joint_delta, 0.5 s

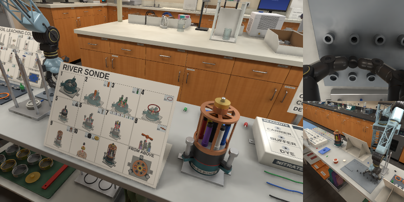R joints -25 62 -20 87 31 37 96, 790 140 22, 0 0 -100, -29 -96 0, 15, tips 0 -21 157, 30 110 168, 0 17 159, -30 110 168. Torso joints 606. Base. Camera 3 -413 480, 86 6 -51, 11 -99 6

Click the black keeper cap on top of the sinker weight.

R498485496506496510501485t500504498i500488507m500492497r500487507 B500500500
